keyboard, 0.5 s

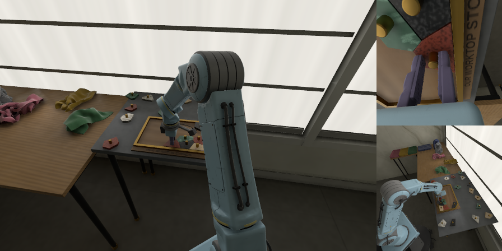R -70 572 572, -1 100 0, -11 0 -99, 19. Base. Head -27 40. Camera 1446, 0 64 77, 100 0 0

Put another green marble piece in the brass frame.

> r17 s2
